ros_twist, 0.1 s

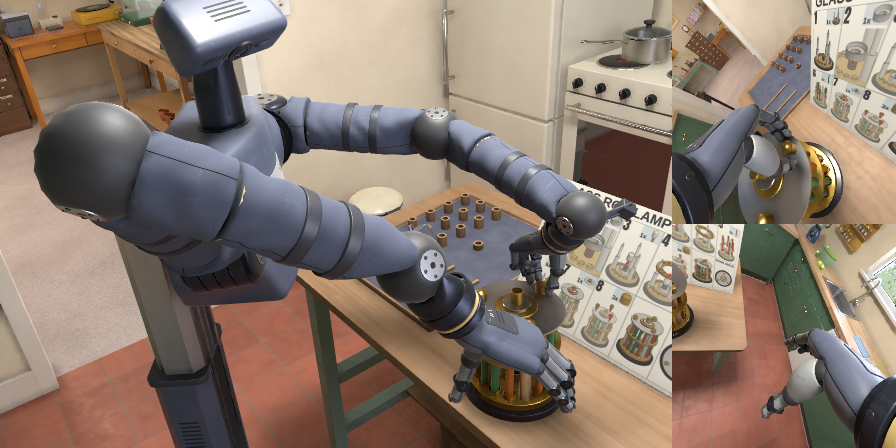R 414 -373 340, 0 0 -100, 100 0 0, 96, tips 15 -12 123, 21 106 124, 4 106 125, -13 107 122, -28 104 102. L 559 17 207, 0 0 -100, 34 -94 0, 29, tips 15 -25 124, 24 -69 126, 6 -69 125, -10 -40 66, -21 -39 60. Base. Camera 287 -917 892, -8 87 -49, 99 3 -11

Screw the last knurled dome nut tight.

right_twist: {linear: {x: 0.000, y: 0.000, z: 0.000}, angular: {x: 0.00, y: 0.00, z: 0.00}}
right_gripper: {position: 0.096}
right_thumb: {thumb_x: 0.000, thumb_y: 0.000, thumb_z: 0.000}
right_index: {index_x: 0.000, index_y: 0.000, index_z: 0.000}
right_middle: {middle_x: 0.000, middle_y: 0.000, middle_z: 0.000}
right_ring: {ring_x: 0.000, ring_y: 0.000, ring_z: 0.000}
right_little: {little_x: 0.000, little_y: 0.000, little_z: 0.000}
left_twist: {linear: {x: -0.008, y: -0.002, z: 0.000}, angular: {x: 0.01, y: -0.08, z: 0.70}}
left_gripper: {position: 0.030}
left_thumb: {thumb_x: 0.000, thumb_y: 0.000, thumb_z: 0.000}
left_index: {index_x: 0.000, index_y: 0.000, index_z: 0.000}
left_middle: {middle_x: 0.000, middle_y: 0.000, middle_z: 0.000}
left_ring: {ring_x: 0.000, ring_y: 0.000, ring_z: 0.000}
left_little: {little_x: 0.000, little_y: 0.000, little_z: 0.000}
cmd_vel: {linear: {x: 0.000, y: 0.000}, angular: {z: 0.00}}
